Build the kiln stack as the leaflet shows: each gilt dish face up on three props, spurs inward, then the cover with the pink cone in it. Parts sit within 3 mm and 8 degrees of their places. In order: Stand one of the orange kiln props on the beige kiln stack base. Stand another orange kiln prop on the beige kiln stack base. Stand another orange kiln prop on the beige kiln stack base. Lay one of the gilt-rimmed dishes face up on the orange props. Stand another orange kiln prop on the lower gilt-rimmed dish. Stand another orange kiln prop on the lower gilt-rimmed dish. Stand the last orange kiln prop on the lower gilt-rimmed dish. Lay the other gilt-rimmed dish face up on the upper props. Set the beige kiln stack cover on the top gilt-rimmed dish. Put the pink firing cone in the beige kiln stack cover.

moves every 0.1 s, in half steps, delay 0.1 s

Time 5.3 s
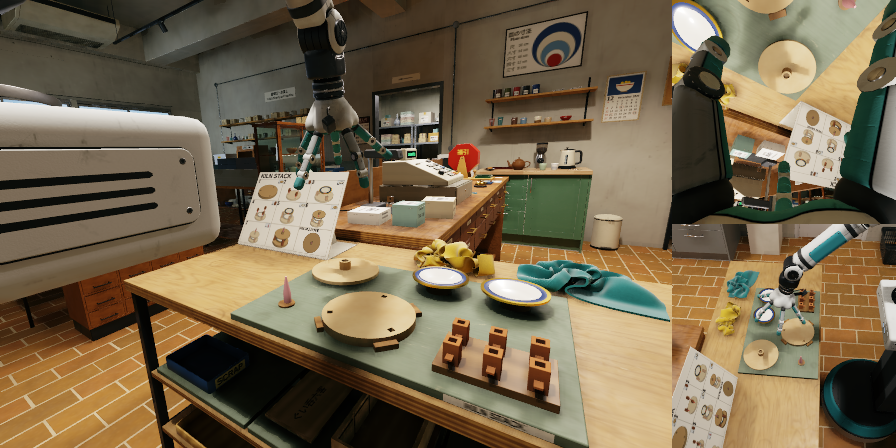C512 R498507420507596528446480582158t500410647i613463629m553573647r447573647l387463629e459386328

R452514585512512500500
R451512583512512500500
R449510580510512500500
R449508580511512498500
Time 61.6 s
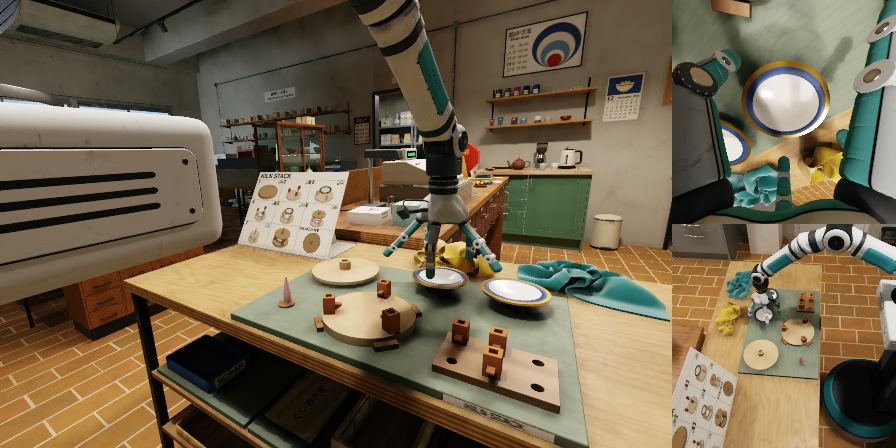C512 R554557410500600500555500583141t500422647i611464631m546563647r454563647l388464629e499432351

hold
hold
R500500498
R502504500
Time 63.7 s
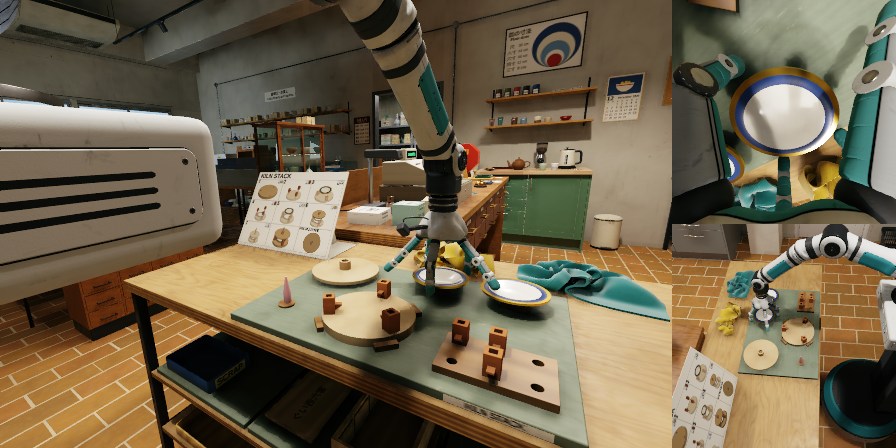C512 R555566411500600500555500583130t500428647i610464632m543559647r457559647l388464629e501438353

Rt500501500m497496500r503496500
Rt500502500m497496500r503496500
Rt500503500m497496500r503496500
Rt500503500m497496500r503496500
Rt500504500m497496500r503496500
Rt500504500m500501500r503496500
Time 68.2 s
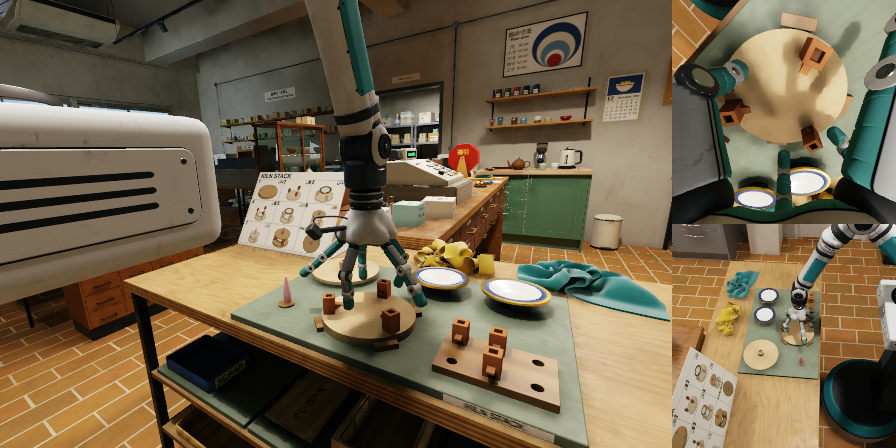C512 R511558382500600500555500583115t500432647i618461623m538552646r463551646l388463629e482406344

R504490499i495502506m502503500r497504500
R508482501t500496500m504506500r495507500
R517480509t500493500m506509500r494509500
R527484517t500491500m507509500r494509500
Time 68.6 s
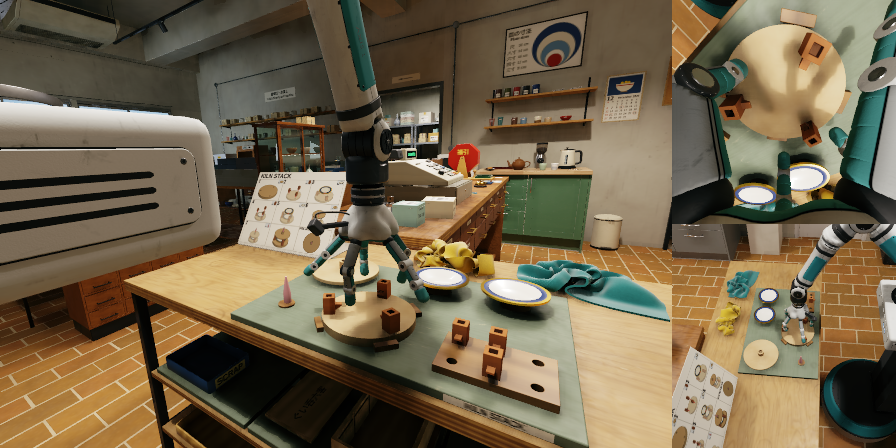C512 R512556383500600500555500583123t500429647i613463629m540556647r459556647l388463629e482405343

R541490530
R554494538
R562498538
R565500534
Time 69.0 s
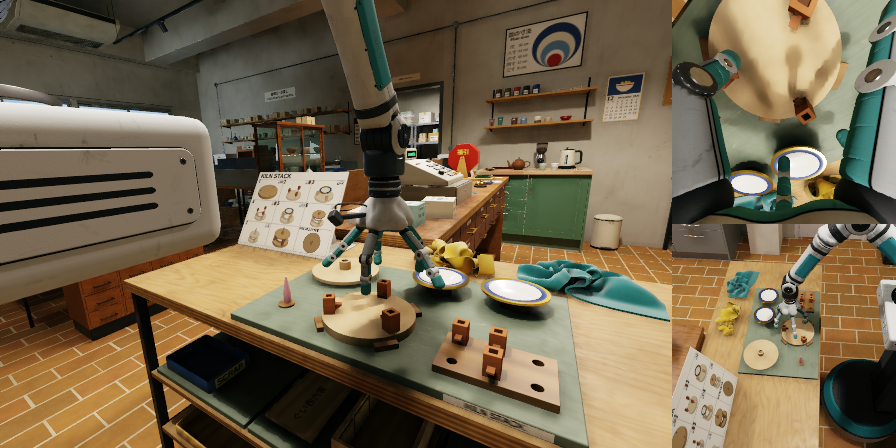C512 R522554390500600500555500583140t500422647i612464630m546563647r454563647l388463629e485407344

R565500534
R567500534
R571498537
R570498541
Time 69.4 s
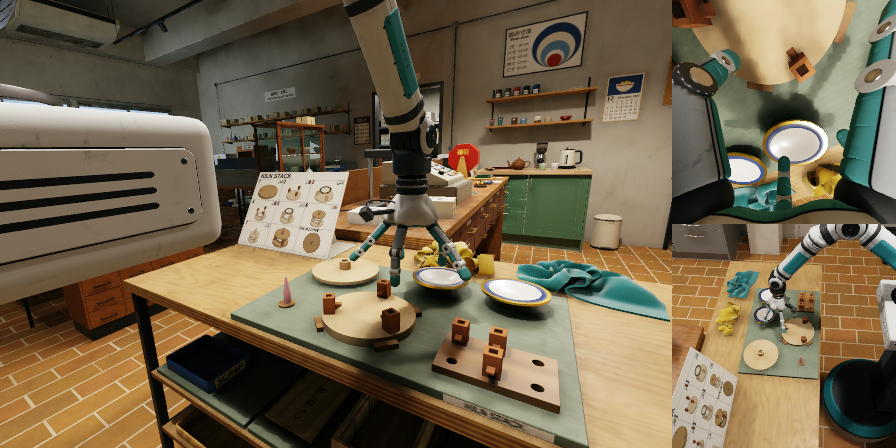C512 R537555398500600500555501583140t500422647i612464630m546563647r454563647l388463629e491415347

R568498541
R564500538
R555514532
R541530523
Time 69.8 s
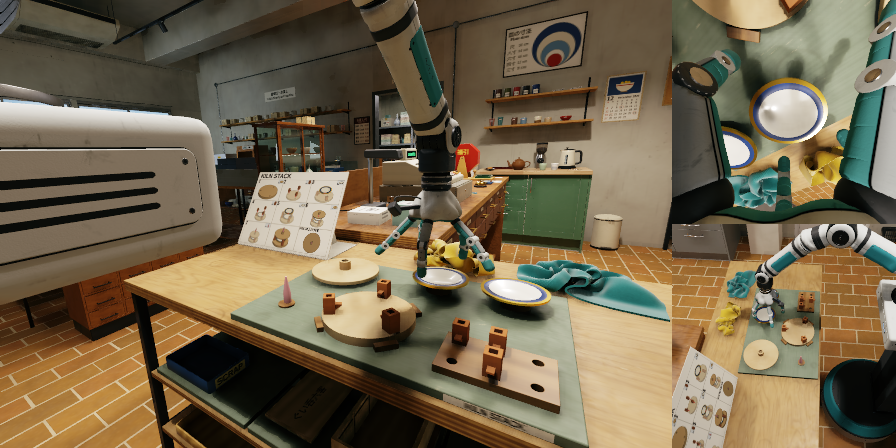C512 R551555408500600500555501583140t500422647i612464630m546563647r454563647l388463629e497426350

R522538514
R507534505
R500526500
R498518500
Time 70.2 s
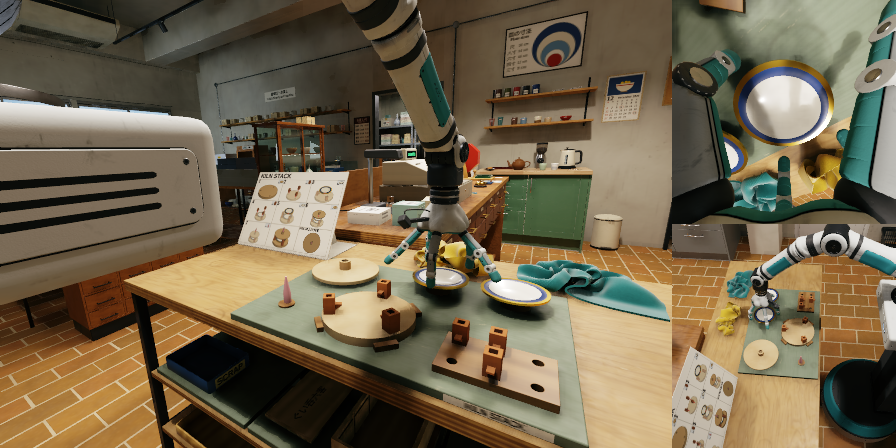C512 R555563410500600499555501583140t500422647i612464630m546563647r454563647l388463629e500436352

R498512498
R499508496
R499504496
hold
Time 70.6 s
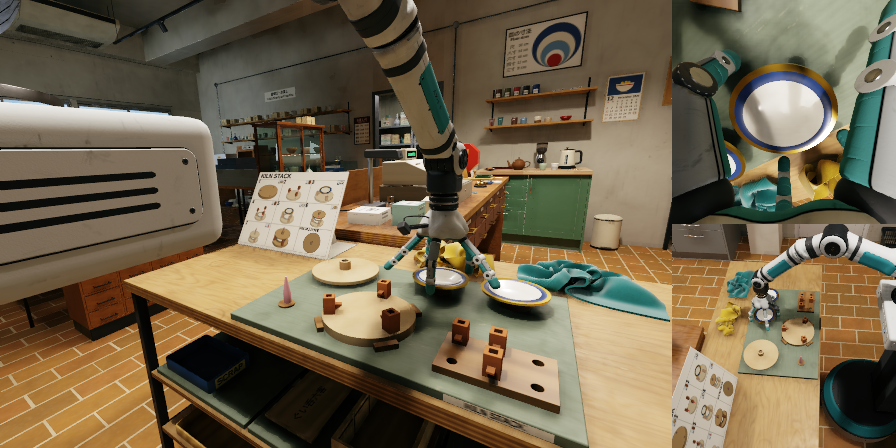C512 R555566410500600500555500583140t500422647i612464630m546563647r454563647l388463629e501438353

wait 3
R498500498t500502500m499499500r501499500l499500500
R496502497t500506500m497496500r503496500
Rt500505500
Rm497496500r503496500
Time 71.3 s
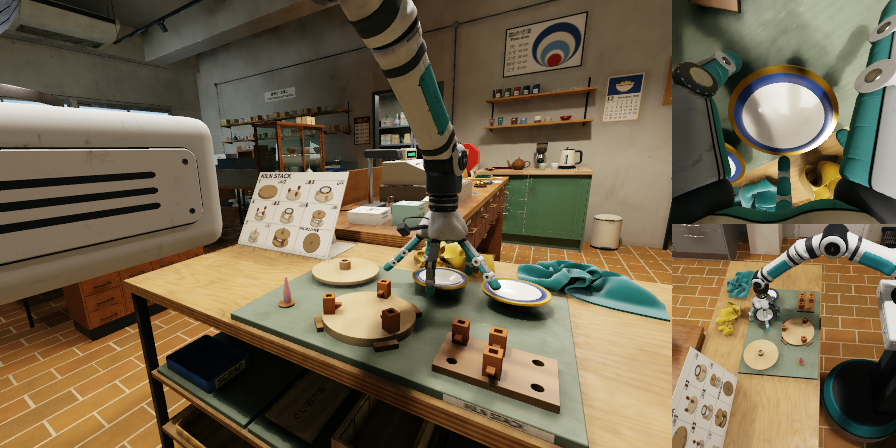C512 R555566410500600500555500583136t500424647i612464630m545562647r455562647l387463629e501438353

Rt500501500m497496500r503496500
Rt500501500m497496500r503496500
Rt500502500m497496500r503496500
Rt500503500m497496500r503496500
Rt500504500m497496500r503496500
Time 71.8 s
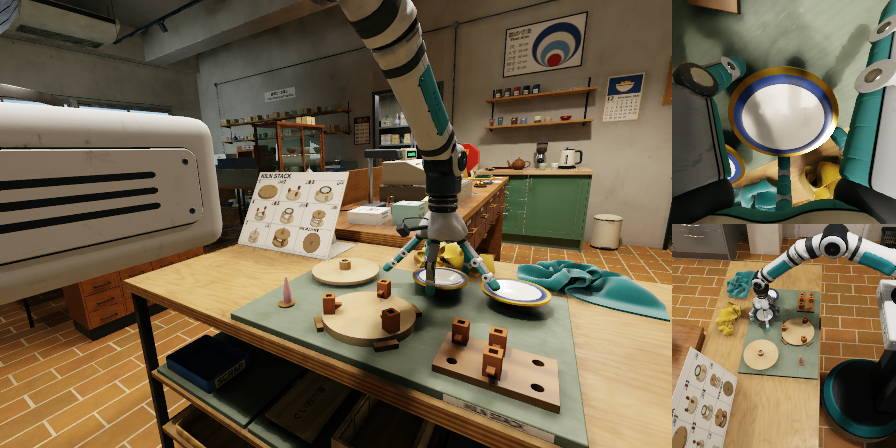C512 R555566410500600500555500583122t500429647i612464630m540555646r460555647l387463629e501438353

Rt500504500m497496500r503496500
Rt500504500m497496500r503496500
Rt500504500m499500500r499500500
Rt500503500i501500499m498497500r502497500
Rt500508500i498500501m495493500r505493500l503501503
Rt500513500i495501504m492489500r509489500l506502505
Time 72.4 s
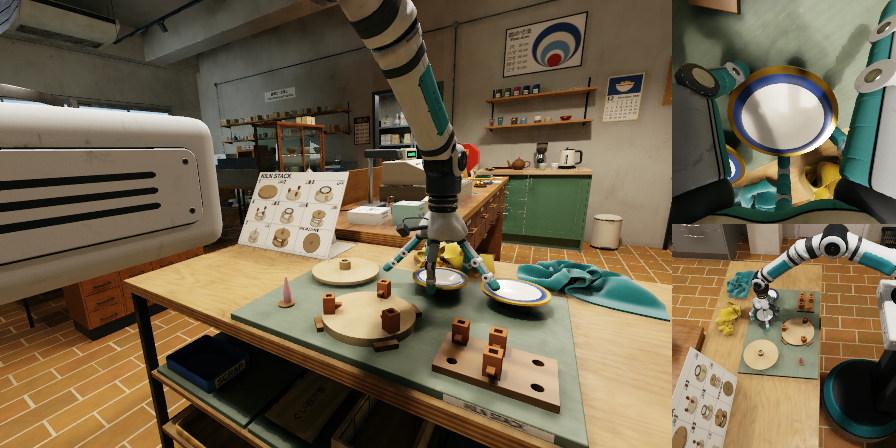C512 R554566410500600500555500583115t500433647i612464630m538552646r462552647l387463629e501438353

Rt500514500i494502505m492489500l506502505
Rt500516499i495502504m491488499r509488499l506502505
Ri497501502l506502505
Ri498500501l506502505
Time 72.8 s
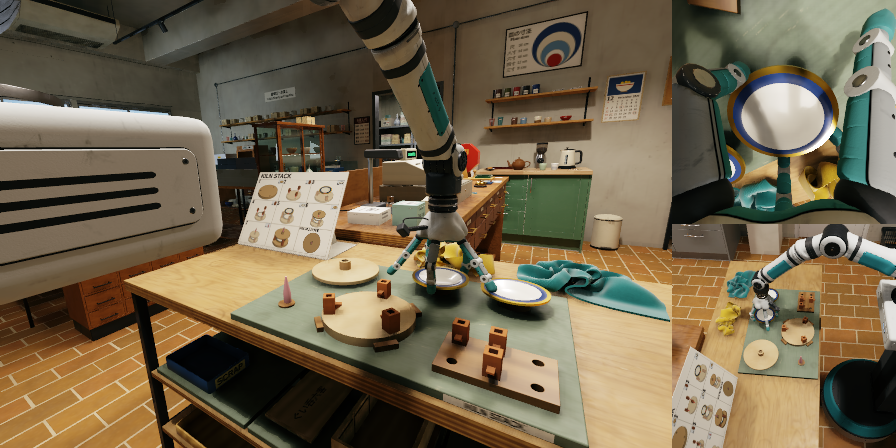C512 R555566410500600500555500583111t500434647i602467638m537550647r463550647l393465634e501438353

Rr509489499l506502505
hold
hold
hold
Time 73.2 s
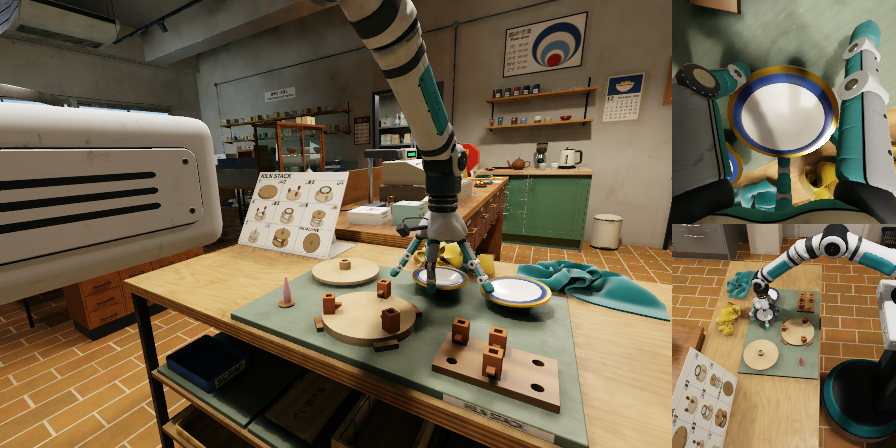C512 R555566410500600500555500583111t500434647i596468642m537550646r463550647l398467639e501438353

hold
hold
R498496498
hold
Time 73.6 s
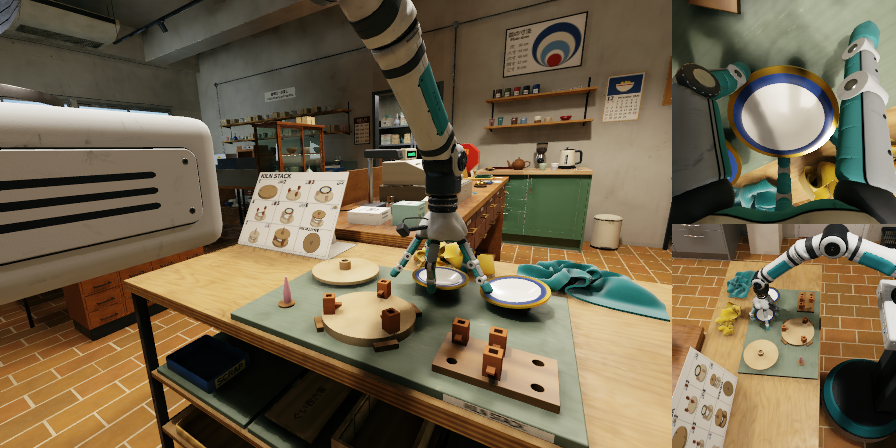C512 R555566410500600500555500583111t500434647i596468643m537550646r464550647l400467640e501438353

hold
hold
hold
R500494498
R500492498
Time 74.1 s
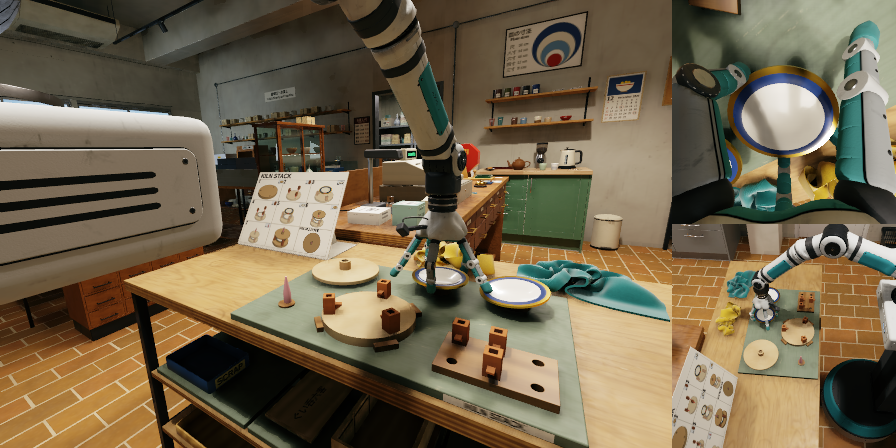C512 R554566410500600500555500583111t500434647i596468643m537550646r464550647l400467640e501438353

R499490496
R499492496
R500492498
R498492498
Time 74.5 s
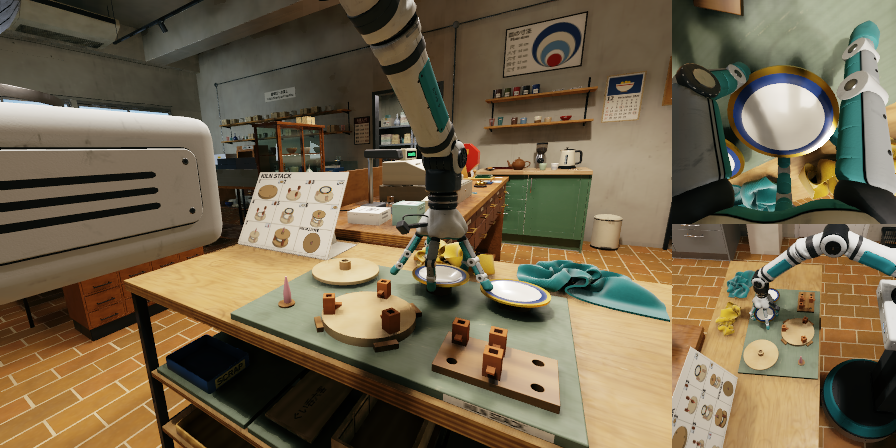C512 R554565410500600500555500583111t500434647i596468643m537550646r464550647l400468640e500437353

R498490498
R498490498
R498490498
R500490498
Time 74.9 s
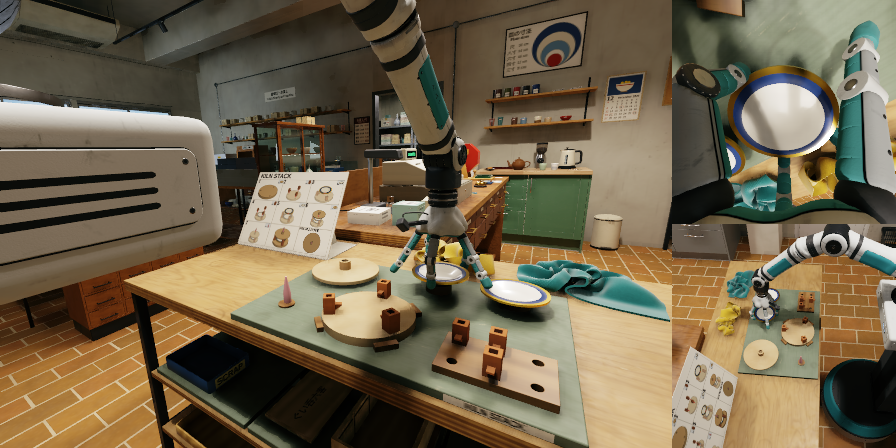C512 R554563410500600500555500583111t500434647i596468643m537550646r464550647l401468640e500436352

R500488498
R501486496
R501484496
R500482498
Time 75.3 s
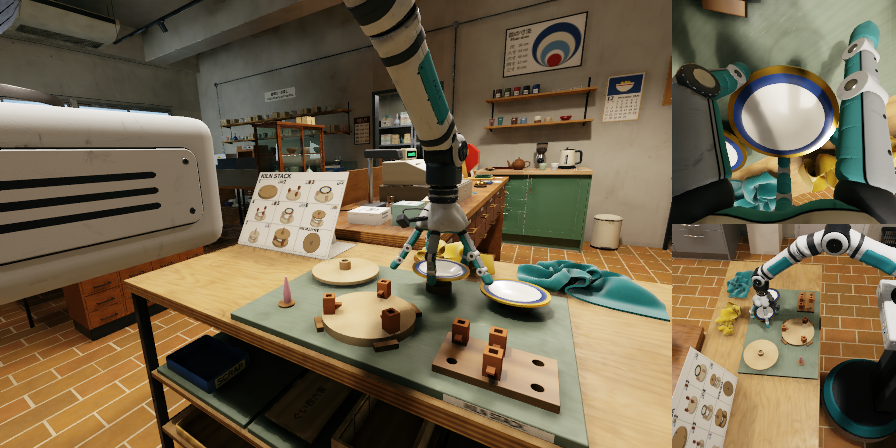C512 R554561410500600500555500583111t500434647i596468643m537550646r464550647l401468640e500434352

R502482500
R502488498
R500494498
hold
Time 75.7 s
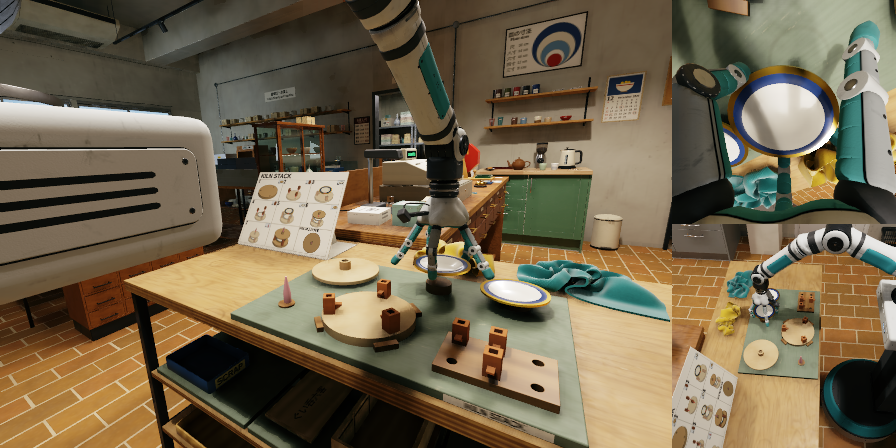C512 R555559410500600500555500583111t500434647i596468643m537550646r464550647l401468640e500433352

hold
R491492492
R482486487
R473486483
R465488482
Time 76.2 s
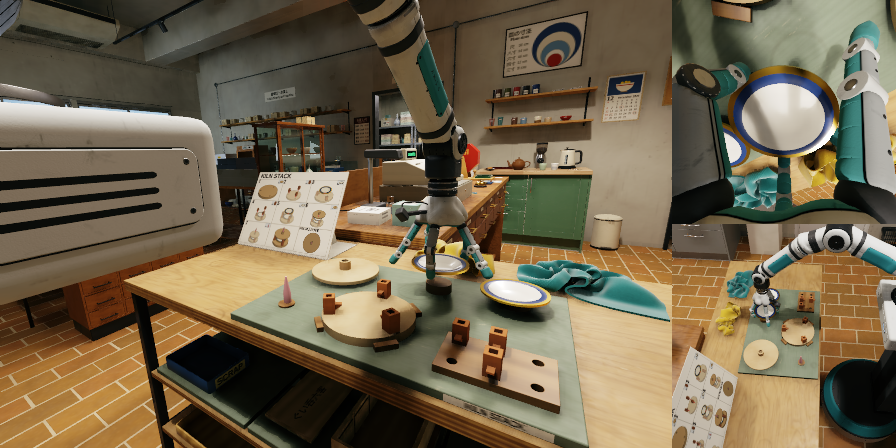C512 R553558409500600500555500583111t500434646i596468643m537550646r464550647l401468640e499430351

R458488476
R454488472i504499498m491490499r508488499
R453488469498500502500
R453490469
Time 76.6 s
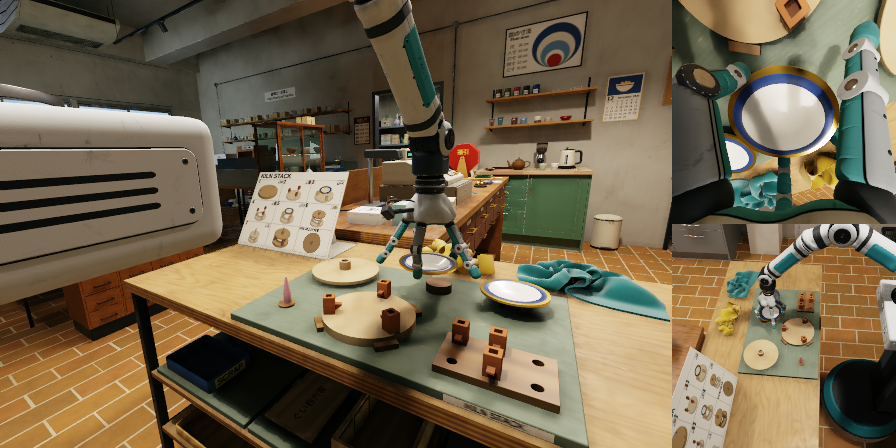C512 R545556404500600500555500583111t500434646i596468642m537550646r464550647l401468640e495422349

R455492470
R453494469i499501501
R452494471
R454496472
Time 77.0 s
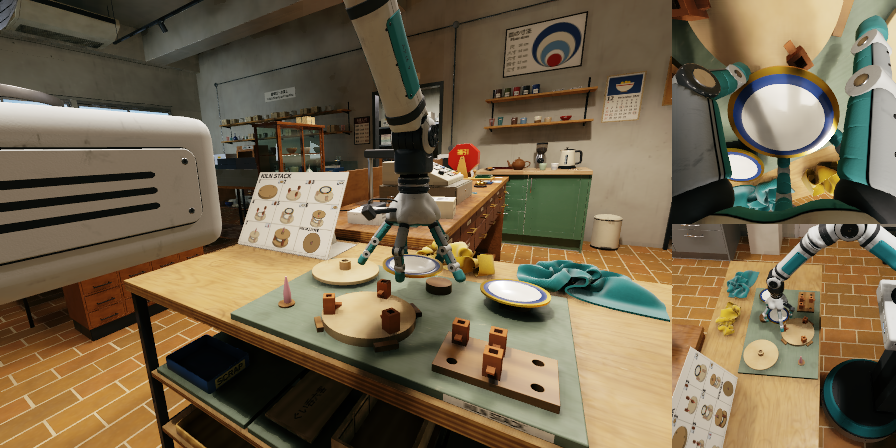C512 R535554398500600499556501583110t500434646i599468640m536550646r463550647l401468640e491415347

R457498470i501500499
R455500470498500502500
R455500470
R453502467
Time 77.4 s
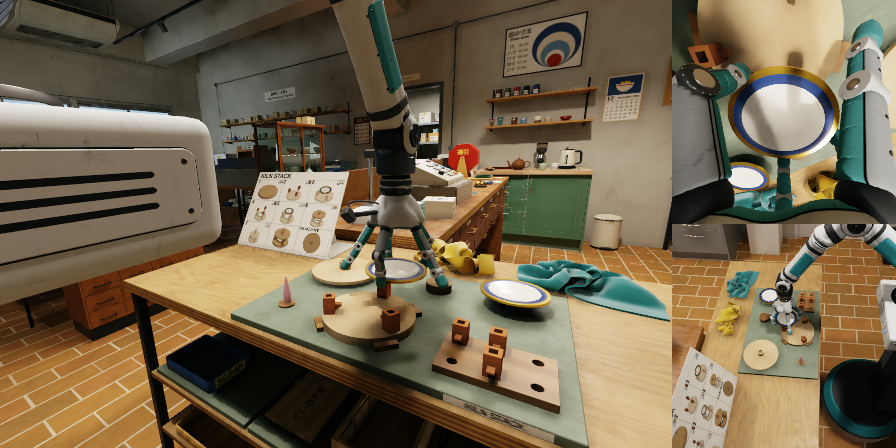C512 R525554392500600499556501583110t500434646i597469642m536550646r463550647l401468640e487410345

R453504469
R454508472
R463514477m493490500
R475518483
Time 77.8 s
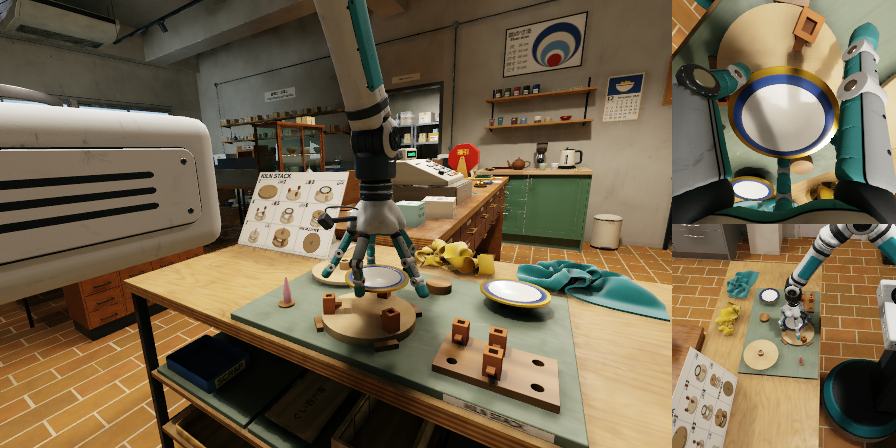C512 R515556386499600498556502583110t500434646i596469643m535550646r463550646l401468640e483406344

R488518490
R495514493
R498508498
hold
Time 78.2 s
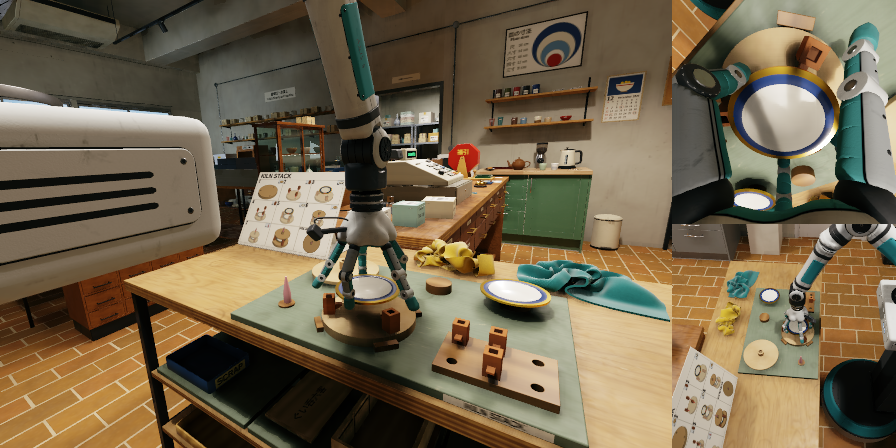C512 R511560384499600498555502583109t500435646i595469643m536549646r463550646l401468640e483407346

hold
hold
hold
R501498494498500500500
R501500494496500499500
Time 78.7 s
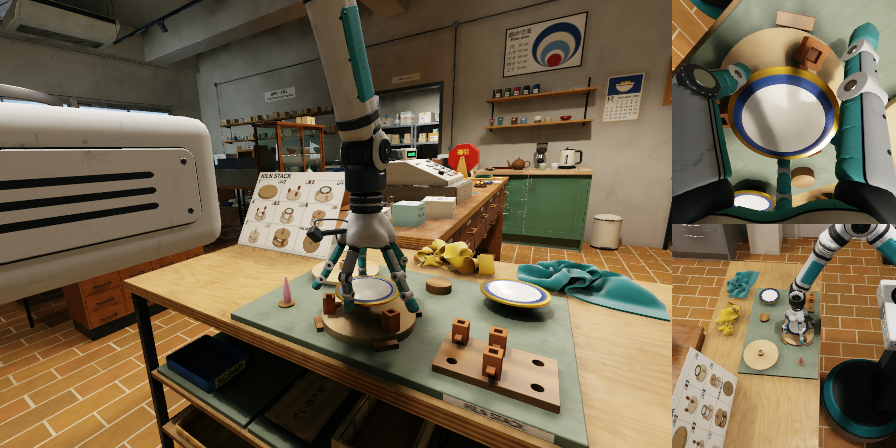C512 R511560384499600498555502583109t500435646i595469643m536549646r464550646l401468640e483408346

R501504494496500499500
R501506496496500501500
R501504496m494489499r507489499
hold
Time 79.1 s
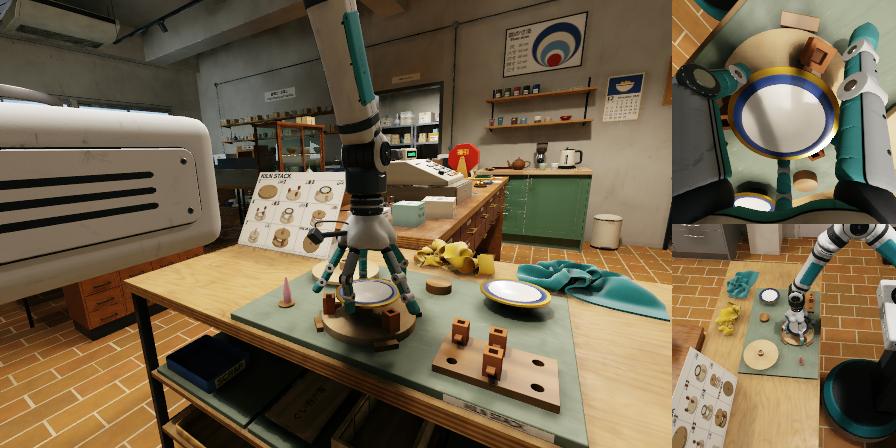C512 R511561383499600495556505583109t500435646i595469643m536549646r464549646l401468640e483409347

hold
R500498498t500516499m492489499r508488499
R500502498t500516498m492489499r508489499
R500504498m492490499r508490499
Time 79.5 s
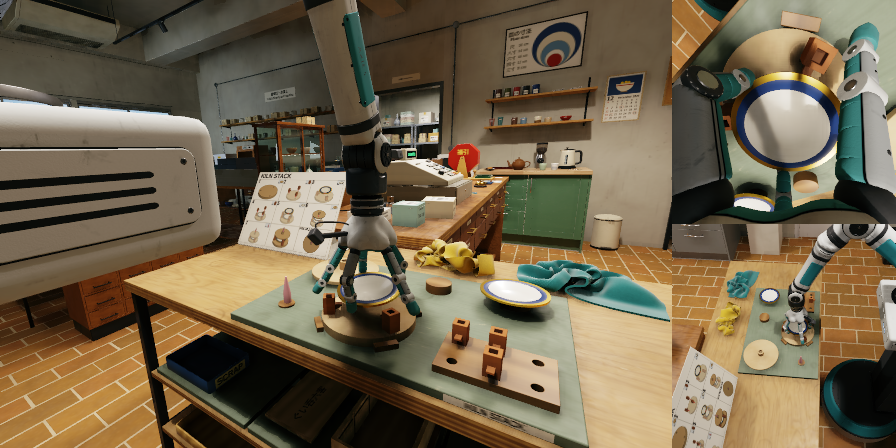C512 R511562383499600494555505583096t500440646i595469643m533543646r467543646l401468640e484409347

R500504498
R501504496
R499506496
R498506498
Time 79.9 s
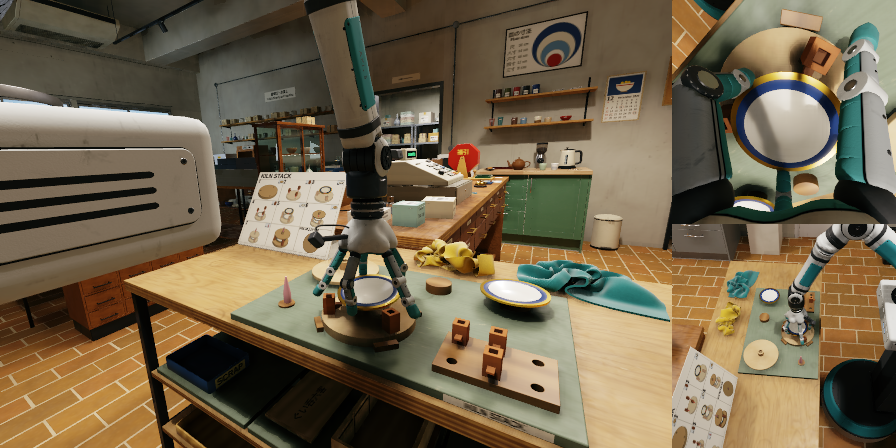C512 R512563383499600495555505583095t500440646i595469643m532543646r468543646l401468640e484410348

R500504498
hold
R501500496
hold
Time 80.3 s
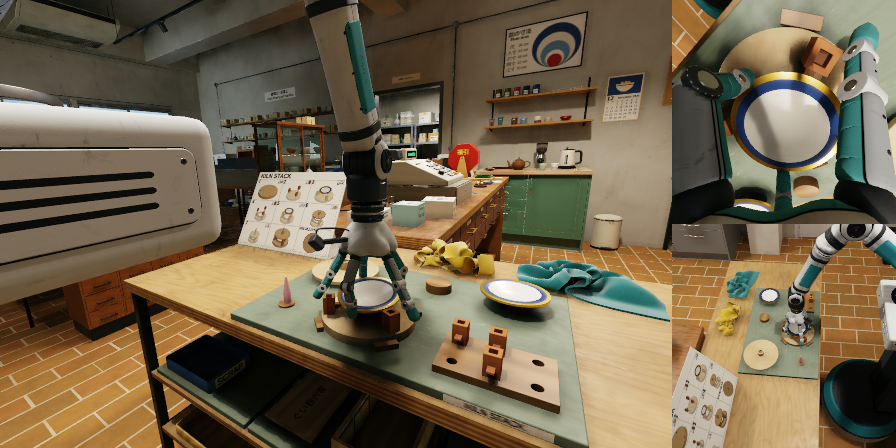C512 R511564383499600494555505583095t500440646i595469643m532543646r468543646l401468640e484411348

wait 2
R500498498
R500500498
R498502500
R498504500
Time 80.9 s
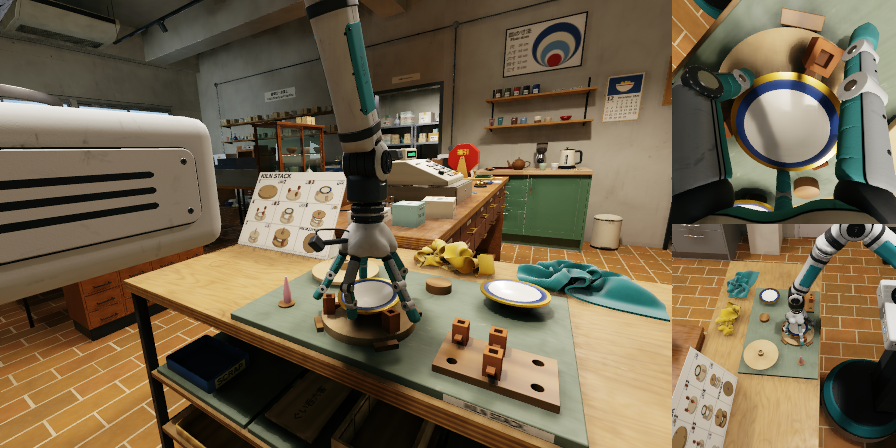C512 R511565383499600494555505583095t500440646i595469643m532543646r468543646l401468640e485412348

R498504500
R498504498
R498504498
hold
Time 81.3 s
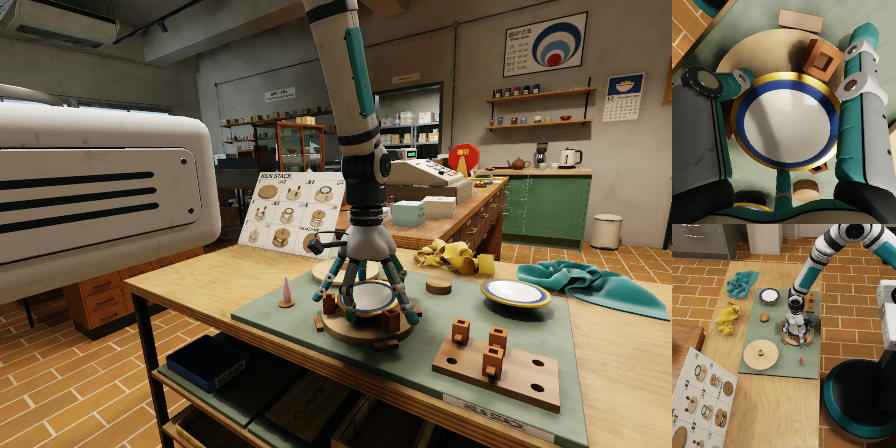C512 R511566383499600494555505583095t500440646i595469643m532543646r468543646l401468640e485412349

R500502498
hold
hold
R499500496
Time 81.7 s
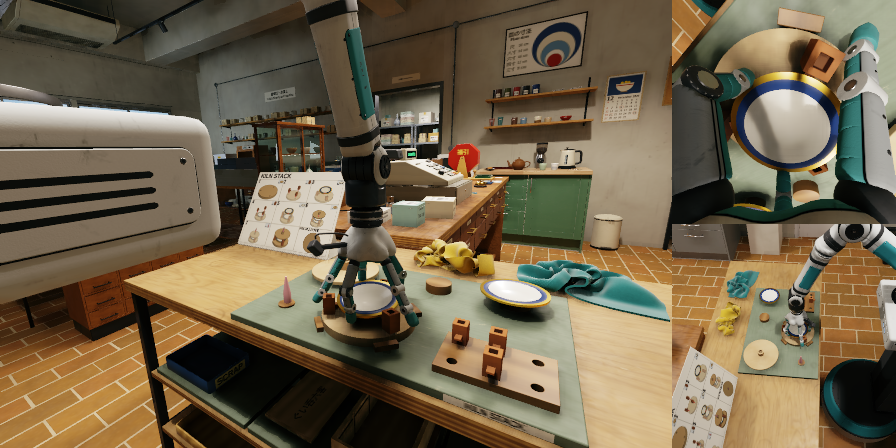C512 R511567383499600495555505583095t500440646i595469643m532542645r468543645l401468640e485413349

hold
hold
hold
R499498494
